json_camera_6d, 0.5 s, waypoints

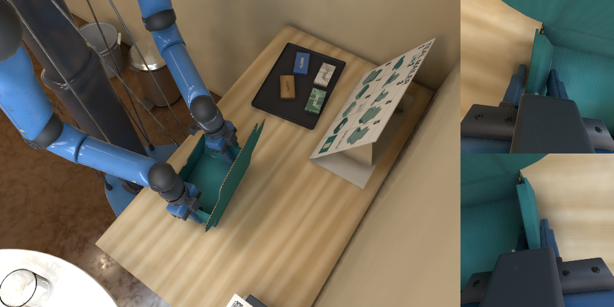R -96 191 1140, 37 58 73, -45 80 -40, 13. L 9 4 1219, 38 58 72, -45 80 -40, 34. Base. Camera 1912, -4 -47 -88
{"right": {"position": [-0.096, 0.191, 1.140], "rotation": [0.811, 0.182, -0.557, -0.453, 0.797, -0.400], "gripper": 0.013}, "left": {"position": [0.009, 0.004, 1.219], "rotation": [0.811, 0.173, -0.559, -0.448, 0.798, -0.403], "gripper": 0.034}, "base": [0.000, 0.000, 0.000]}

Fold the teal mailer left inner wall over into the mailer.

{"right": {"position": [-0.095, 0.191, 1.140], "rotation": [0.810, 0.180, -0.558, -0.453, 0.796, -0.401], "gripper": 0.004}, "left": {"position": [0.010, 0.006, 1.222], "rotation": [0.812, 0.178, -0.556, -0.448, 0.801, -0.397], "gripper": 0.031}, "base": [0.000, 0.000, 0.000]}
